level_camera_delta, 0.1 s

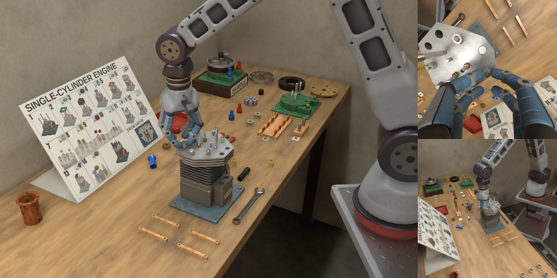R -71 573 950, 1 100 1, -92 2 -39, 12, tips 18 -14 146, 18 14 146, -18 15 146, -18 -15 147. Base. Camera 761, 0 52 86, 100 0 0

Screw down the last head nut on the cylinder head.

R496500497500467499507t500496499i500504499m500503500r500497500 B500500500
